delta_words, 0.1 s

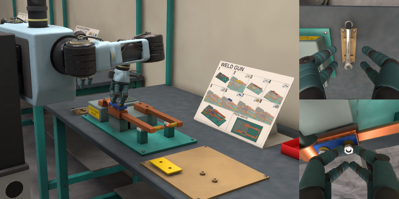R -131 479 1659, -16 99 -5, 32 0 -95, 13, tips 19 -15 131, 19 14 131, -19 8 128, -19 -7 128. L -318 481 1945, 1 100 4, -54 -3 84, 49, tips 19 33 131, 19 -32 131, -19 -32 131, -19 33 131. Base. Camera 611, 0 27 96, 100 -1 0

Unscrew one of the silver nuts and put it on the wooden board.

R right 6 near 9 ccw 39 close 13t500503499i500496498m500503501r500497501 L left 1 open 1t500500500i500500500m500500500r500500500 B500500500
